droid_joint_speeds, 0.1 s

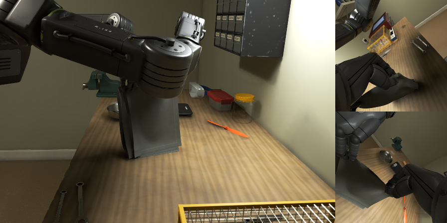R joints 51 63 -43 104 95 -71 -31, 500 -253 228, 1 1 -100, 46 89 2, 0, tips 12 29 105, 17 41 105, 3 42 105, -11 38 102, -24 40 92. L joints 85 1 -89 87 -73 59 142, 371 -188 221, -1 -1 -100, 47 88 -1, 0, tips 12 -24 104, 17 -37 103, 3 -37 105, -11 -39 102, -23 -40 92. Torso joints 823. Camera -202 -826 426, 74 60 -31, 64 -77 3

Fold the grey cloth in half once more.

[-0.08, 0.14, 0.05, 0.05, 0.09, 0.03, -0.07, 1.00, 0.000, 0.000, 0.000, 0.000, 0.000, 0.000, 0.000, 0.000, 0.000, 0.000, 0.000, 0.000, 0.000, 0.000, 0.000, 0.01, 0.04, 0.01, 0.05, 0.01, 0.01, 0.01, 1.00, 0.000, 0.000, 0.000, 0.000, 0.000, 0.000, 0.000, 0.000, 0.000, 0.000, 0.000, 0.000, 0.000, 0.000, 0.000, 0.000]
